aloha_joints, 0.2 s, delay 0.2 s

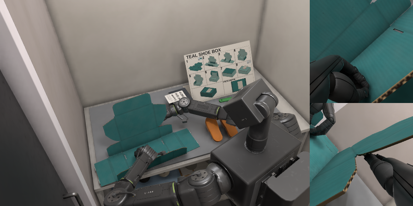R joints 54 11 -51 47 116 -45 -89, 656 30 53, 29 53 -80, 16 79 59, 23, tips 46 87 63, 22 120 81, 4 126 89, -15 122 82, -33 103 72. L joints 63 58 -86 115 33 -55 62, 513 193 26, 6 -1 -100, -98 20 -6, 0, tips 13 -37 102, 18 -45 104, 4 -46 104, -10 -48 103, -23 -50 92. Torso joints 727. Base. Camera -301 579 1203, 64 -38 -67, -57 -81 -9
[1.094, 1.009, -1.500, 2.007, 0.570, -0.955, 1.083, 0.00, 0.013, -0.037, 0.102, 0.018, -0.045, 0.104, 0.004, -0.046, 0.104, -0.010, -0.048, 0.103, -0.023, -0.050, 0.092, 0.950, 0.195, -0.891, 0.815, 2.032, -0.791, -1.559, 0.29, 0.046, 0.087, 0.063, 0.022, 0.120, 0.081, 0.004, 0.126, 0.089, -0.015, 0.122, 0.082, -0.033, 0.103, 0.072, 0.727, 0.000, 0.000, 0.000]

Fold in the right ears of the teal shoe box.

[1.088, 1.005, -1.504, 1.997, 0.564, -0.950, 1.084, 0.01, 0.013, -0.035, 0.103, 0.018, -0.045, 0.104, 0.004, -0.046, 0.104, -0.010, -0.048, 0.103, -0.023, -0.050, 0.092, 1.062, 0.077, -0.846, 0.431, 2.077, -0.974, -1.703, 0.29, 0.046, 0.087, 0.063, 0.022, 0.121, 0.081, 0.004, 0.128, 0.087, -0.015, 0.122, 0.082, -0.033, 0.103, 0.071, 0.727, 0.000, 0.000, 0.000]
